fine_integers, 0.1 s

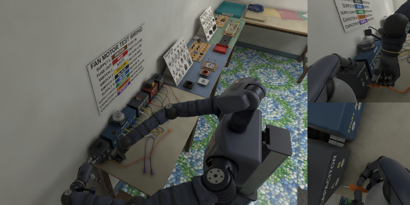R 655 125 42, 52 62 -58, -9 -64 -76, 1, tips 18 34 106, 19 56 108, 7 44 67, -10 41 60, -21 40 54. L 639 240 152, -16 -58 -80, -44 76 -47, 96, tips 15 12 123, 21 -106 124, 4 -106 125, -13 -107 122, -28 -104 102. Camera 188 613 1166, 25 -67 -70, -93 -36 1
65535,12509,4163,-22226,3976,-5806,68,1768,3444,10604,1916,5605,10818,660,4418,6740,-996,4147,6009,-2103,4040,5409,63888,23988,15197,5628,-26752,8123,9600,1501,1200,12308,2109,-10566,12423,398,-10620,12530,-1253,-10690,12154,-2813,-10437,10222

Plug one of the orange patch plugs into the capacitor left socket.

65933,12251,4251,-22100,4470,-6045,45,1781,3644,10499,1895,5304,10603,660,4423,6671,-1001,4148,6020,-2069,4042,5409,63881,23984,15209,5628,-26755,8120,9600,1500,1196,12309,2112,-10563,12425,397,-10616,12531,-1257,-10692,12153,-2816,-10435,10224
